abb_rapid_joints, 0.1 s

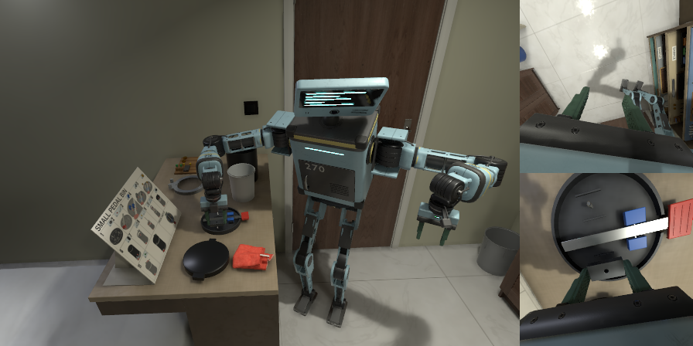R joints 97 62 -80 102 -97 88 4, 487 -355 936, 2 1 -100, -58 81 0, 60. L joints 115 92 -83 123 96 -99 31, 341 450 1041, 0 -1 -100, -1 -100 1, 60. Torso joints 454. Base. Camera 1295 359 1773, -75 -44 -50, -49 87 -5
T_ROB_R: MoveAbsJ [96.7,61.5,-79.5,101.8,-97.2,88.3,4.2], vmax, fine, tool0;
T_ROB_R: g_MoveTo 59.7;
T_ROB_L: MoveAbsJ [115.3,91.6,-83.3,122.9,96.4,-99.3,31.2], vmax, fine, tool0;
T_ROB_L: g_MoveTo 59.9;
Set_torso [453.7];
Set_base [0.0,0.0,0.0];

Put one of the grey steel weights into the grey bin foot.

T_ROB_R: MoveAbsJ [96.5,61.5,-79.6,101.8,-97.4,88.1,4.1], vmax, fine, tool0;
T_ROB_R: g_MoveTo 49.6;
Set_base [0.1,0.1,0.0];
